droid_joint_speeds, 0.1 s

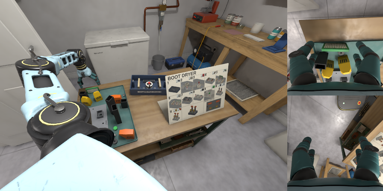R joints -11 131 25 119 -49 79 129, 382 -260 313, 0 0 -100, 0 100 0, 112, tips 19 -66 131, 19 66 131, -19 66 131, -19 -66 131. L joints 72 92 -94 50 -75 74 -78, 276 738 88, 0 0 -100, 84 -54 0, 101, tips 18 59 131, 19 -59 131, -19 -59 131, -19 59 131. Torso joints 705. Base. Head 42 48. Camera 110 54 603, 50 45 -75, 67 -74 0

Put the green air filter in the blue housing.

[0.00, 0.00, 0.00, 0.00, 0.00, 0.00, 0.00, 0.00, 0.000, 0.000, 0.000, 0.000, 0.000, 0.000, 0.000, 0.000, 0.000, 0.000, 0.000, 0.000, -0.06, -0.09, -0.08, -0.10, 0.11, -0.10, -0.04, 0.09, 0.000, 0.000, 0.000, 0.000, 0.012, -0.006, 0.000, 0.012, -0.006, 0.000, 0.000, 0.000, 0.000, 0.000, 0.000, 0.00, 0.00, 0.00]
